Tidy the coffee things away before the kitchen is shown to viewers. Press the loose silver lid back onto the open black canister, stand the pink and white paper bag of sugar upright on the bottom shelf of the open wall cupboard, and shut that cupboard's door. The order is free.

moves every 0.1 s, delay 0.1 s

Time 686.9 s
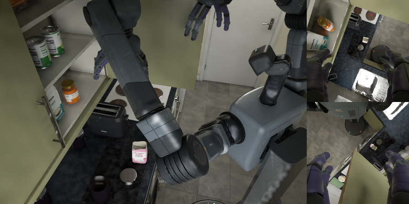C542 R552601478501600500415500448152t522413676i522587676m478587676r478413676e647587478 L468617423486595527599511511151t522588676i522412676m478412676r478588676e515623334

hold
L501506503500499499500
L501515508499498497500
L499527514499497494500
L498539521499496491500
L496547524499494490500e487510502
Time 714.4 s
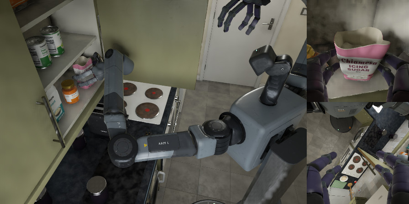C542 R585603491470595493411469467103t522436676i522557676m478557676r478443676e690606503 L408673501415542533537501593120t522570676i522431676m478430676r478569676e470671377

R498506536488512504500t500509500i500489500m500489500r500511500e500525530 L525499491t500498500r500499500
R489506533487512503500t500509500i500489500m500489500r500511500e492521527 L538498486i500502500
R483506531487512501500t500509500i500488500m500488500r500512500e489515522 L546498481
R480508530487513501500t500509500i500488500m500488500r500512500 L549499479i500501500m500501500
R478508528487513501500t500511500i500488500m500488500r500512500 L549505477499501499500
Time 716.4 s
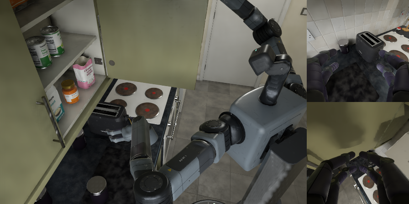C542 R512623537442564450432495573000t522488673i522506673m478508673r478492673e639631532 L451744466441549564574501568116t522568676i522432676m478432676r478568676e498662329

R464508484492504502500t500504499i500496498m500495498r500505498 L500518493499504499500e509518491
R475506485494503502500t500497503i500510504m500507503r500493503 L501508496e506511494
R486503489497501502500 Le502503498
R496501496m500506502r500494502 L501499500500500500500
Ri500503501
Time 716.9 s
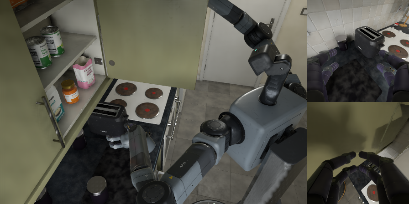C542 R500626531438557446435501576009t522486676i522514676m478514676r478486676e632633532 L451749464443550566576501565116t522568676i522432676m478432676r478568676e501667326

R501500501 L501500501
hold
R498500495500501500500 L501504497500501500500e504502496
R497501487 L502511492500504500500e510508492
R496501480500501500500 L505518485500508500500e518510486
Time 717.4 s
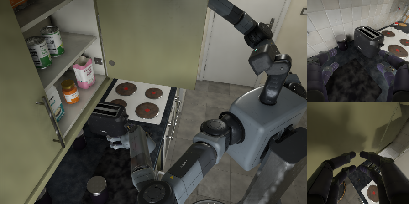C542 R499627529438557447435501576010t522486676i522514676m478515676r478485676e633633532 L451752463445550567578501563116t522568676i522432676m478432676r478568676e503669325

R496500474500502500500 L507526478501511500500e522507484
R496500470500503501500 L507528476501512500500e519503487
R495501467500506501500 L506524481500510500500e512501492
R493501466499509501500 L503515490500506500500e504500497
R491501463498512502500t501495502 L501507496500503500500e499500500
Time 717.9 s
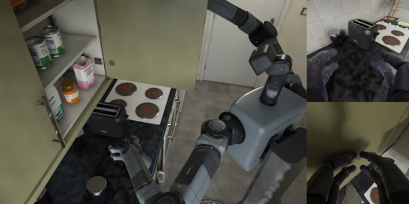C542 R496627514432556452443501582006t522490675i522514676m478515676r478485676e640630532 L455764454457550576587501549116t522568676i522432676m478432676r478568676e511672319

R490500463499515503500t500494502
R490499462499515503500
R490498463499515502500t500496501
R488499466499516502500
R484500469500516503500t500499500e504461468
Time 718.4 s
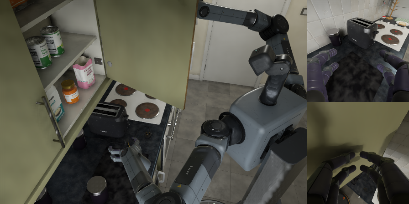C542 R489627495419552472468501595012t522483677i522514676m478515676r478485676e647617524 L455764453458550576588501548116t522568676i522432676m478432676r478568676e511671319

R481501471500515503500t500502499e499457459 L500500500
R478502471500515503500
R475502471500514503500t500502500
R470501472500511503500
R465501474500507503500
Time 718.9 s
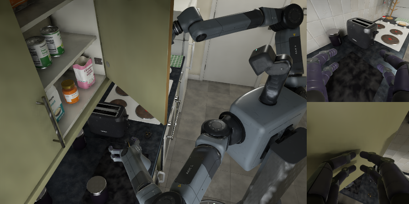C542 R476628480413548493493501600008t522488675i522514676m478515676r478485676e641597500 L455764453458550576588501548116t522568676i522432676m478432676r478568676e511671319

R460501477500502504500t500497501e467491465
R458500481500499504500
R459500484500498504500
R459500486500497504500t501498501
R459500488500498504500
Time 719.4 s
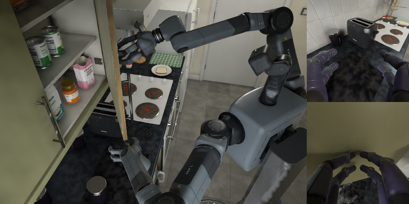C542 R454628469410543492492501600010t522486676i522514676m478515676r478485676e621598490 L455764453458550576588501548116t522568676i522432676m478432676r478568676e511671319

R459499491500499504500t500499500e462516489
R462498494500499504500e466517490
R469499496e473517495
R480500499500500502500t500501500e482513499
R492499502500500502500e493506500
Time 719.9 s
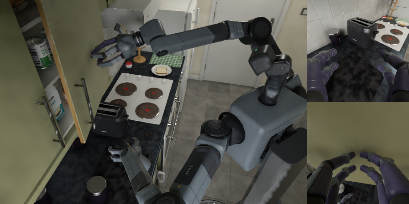C542 R435628466409539491490500600011t522485676i522514676m478515676r478485676e604608487 L454764453458550576588501548116t522568676i522432676m478432676r478568676e511671319

Re500501500
hold
hold
R500500499
hold
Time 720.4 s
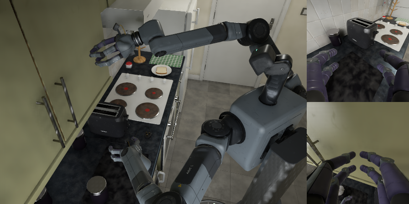C542 R436627466408538491490500600010t522486676i522514676m478515676r478485676e604608487 L455764453458550576588501548116t522568676i522432676m478432676r478568676e511671319

R498501499 L498502500
hold
hold
hold
hold
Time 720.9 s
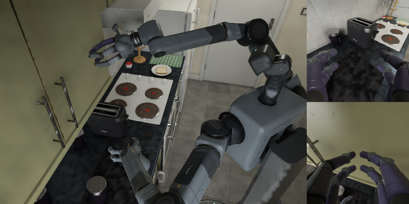C542 R435627466408538491490500600010t522486676i522514676m478515676r478485676e603608487 L454765453458550576588501548116t522568676i522432676m478432676r478568676e511671319

R507501501t500498500i500502500m500501500r500499500
R515502502t500490500i500510500m500510500r500490500
R527502503t500482500i500518500m500518500r500482500
R538502502t500476500i500524500m500524500r500476500
R542502503t500475500i500527500m500527500r500473500
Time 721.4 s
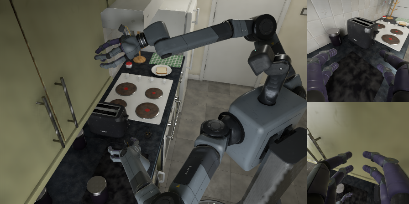C542 R445629467408538491490500600044t522468676i522531676m478531676r478469676e615600487 L454765453458550576588501548116t522568676i522432676m478432676r478568676e511671319

R540503503t500474500i500527500m500528500r500472500e538478491
R530504503t500474500i500528500m500528500r500472500 L500500500
R519504502t500477500i500527500m500527500r500473500
R507504501t500484499
R501502501t500491499
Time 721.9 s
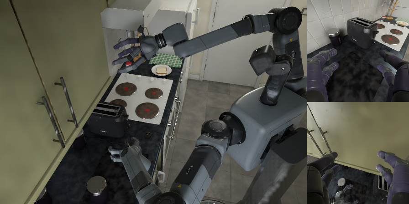C542 R460630468408538491490500600123t522429676i522572677m478572677r478428677e628592482 L454765453458550576588501548116t522568676i522432676m478432676r478568676e510671319

Ri500503499r500497499
hold
hold
hold
R501499500
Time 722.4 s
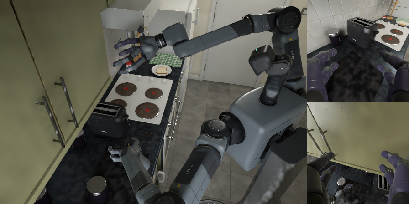C542 R460630468408538491490500600130t522426676i522574676m478574676r478426676e628593483 L454765453458550576588501548116t522568676i522432676m478432676r478568676e510671320

R501499500
hold
hold
hold
R502499500
hold
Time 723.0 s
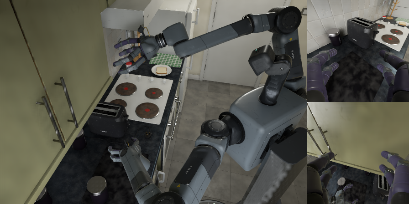C542 R460630468408538491490500600130t522426676i522574676m478574676r478426676e629593483 L454765453458550576588501548116t522568676i522432676m478432676r478568676e510671320

hold
hold
hold
hold
hold
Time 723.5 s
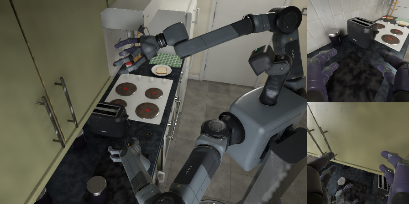C542 R460630468408538491490500600130t522426676i522574676m478574676r478426676e629592483 L454765453458550576588501548116t522568676i522432676m478432676r478568676e510671320

hold
hold
hold
hold
hold
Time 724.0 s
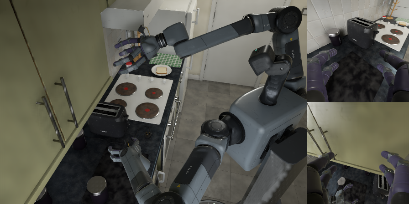C542 R461630468408538491490500600130t522426676i522574676m478574676r478426676e629592483 L454765453458550576588501548116t522568676i522432676m478432676r478568676e510671320

done
